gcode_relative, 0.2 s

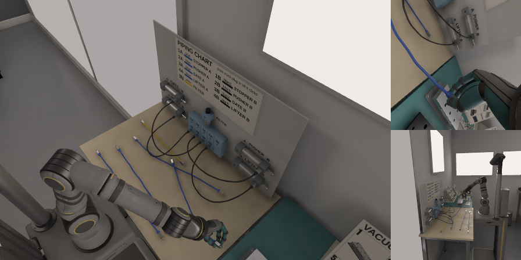R 348 -346 187, -5 -43 -90, 100 -3 -4, 8, tips 12 28 104, 19 48 105, 3 49 105. Base. Camera 106 -515 1058, 43 49 -75, 76 -65 1

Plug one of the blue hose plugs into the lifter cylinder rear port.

G91 G1 X-21.2 Y-5.2 Z19.7 A-2.1 B-0.1 C-1.0 S0.0
